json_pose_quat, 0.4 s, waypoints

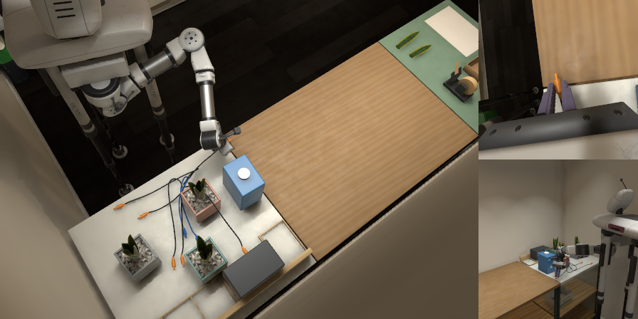R 413 390 43, -32 37 -87, 91 37 -18, 12. Base. Camera 1112 162 1465, -39 16 -91, 31 95 4
{"arm": {"position": [0.413, 0.390, 0.043], "rotation": [0.248, -0.560, -0.788, -0.060], "gripper": 0.012}, "base": [0.000, 0.000, 0.000]}

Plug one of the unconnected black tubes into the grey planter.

{"arm": {"position": [0.396, 0.448, 0.052], "rotation": [0.254, -0.572, -0.778, -0.057], "gripper": 0.000}}
